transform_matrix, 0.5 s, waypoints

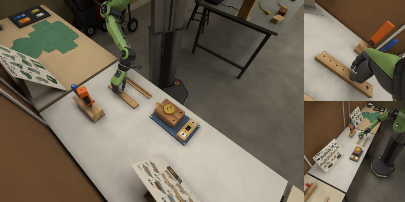R 334 -472 52, 3 -4 -100, 54 -84 5, 14, tips 15 32 124, 23 61 125, 6 62 125, -10 40 66. Base. Camera 928 -480 806, -51 18 -84, 32 95 1
matrix: 0.842 0.539 0.030 0.334 0.540 -0.841 -0.042 -0.472 0.002 0.051 -0.999 0.052; gripper: 0.014; thumb: 0.015 0.032 0.124; index: 0.023 0.061 0.125; middle: 0.006 0.062 0.125; ring: -0.010 0.040 0.066
base: 0.000 0.000 0.000

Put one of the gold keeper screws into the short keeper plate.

matrix: 0.789 0.614 0.034 0.336 0.615 -0.788 -0.040 -0.471 0.003 0.052 -0.999 0.041; index: 0.023 0.061 0.126; middle: 0.006 0.061 0.125; ring: -0.010 0.041 0.066
base: 0.000 0.000 -0.001
